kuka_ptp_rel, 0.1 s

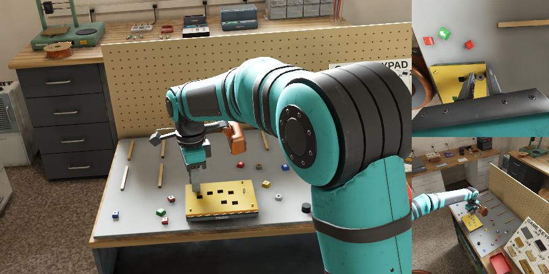R joints 2 18 96 0 66 100, 806 -24 785, 0 0 -100, 98 -21 0, 26. Base. Camera -30 287 1412, 81 -34 -49, -42 -91 -6

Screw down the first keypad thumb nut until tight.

PTP_REL {A1 0.00, A2 0.01, A3 -0.07, A4 -0.09, A5 0.07, A6 -10.63}
